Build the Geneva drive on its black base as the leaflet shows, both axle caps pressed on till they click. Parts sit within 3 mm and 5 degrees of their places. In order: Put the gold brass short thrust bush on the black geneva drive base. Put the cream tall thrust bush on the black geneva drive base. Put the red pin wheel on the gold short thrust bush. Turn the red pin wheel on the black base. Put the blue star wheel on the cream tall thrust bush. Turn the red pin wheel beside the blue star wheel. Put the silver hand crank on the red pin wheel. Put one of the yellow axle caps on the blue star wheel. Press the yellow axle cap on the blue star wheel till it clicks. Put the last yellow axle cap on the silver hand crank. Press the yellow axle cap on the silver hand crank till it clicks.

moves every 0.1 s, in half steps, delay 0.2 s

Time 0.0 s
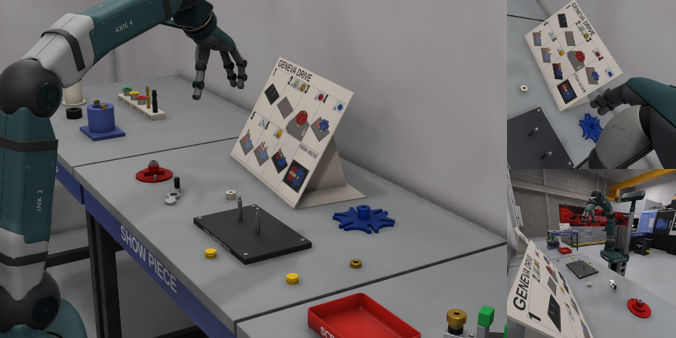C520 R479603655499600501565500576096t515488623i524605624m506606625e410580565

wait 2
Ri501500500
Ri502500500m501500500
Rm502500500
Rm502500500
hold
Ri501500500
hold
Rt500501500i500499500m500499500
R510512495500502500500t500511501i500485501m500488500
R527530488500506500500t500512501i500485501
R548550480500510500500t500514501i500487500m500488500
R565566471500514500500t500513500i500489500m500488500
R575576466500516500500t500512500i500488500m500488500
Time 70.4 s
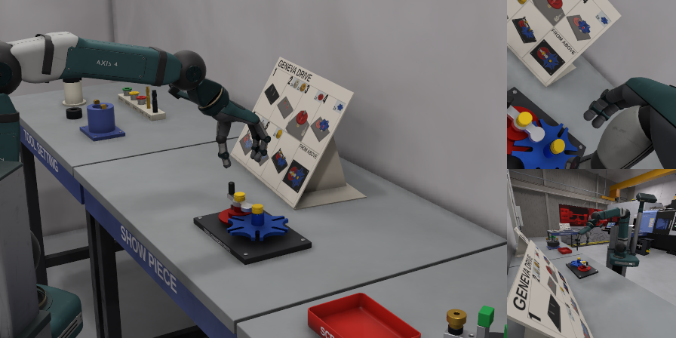C520 R490641660504600502588496547051t515514624i524579625m507579625e387580601

hold
hold
hold
hold
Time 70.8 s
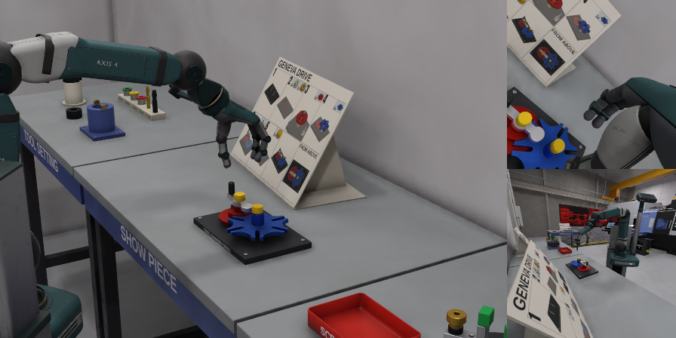C520 R490641660504600502588496547051t515514624i524579625m507579625e387580601

done
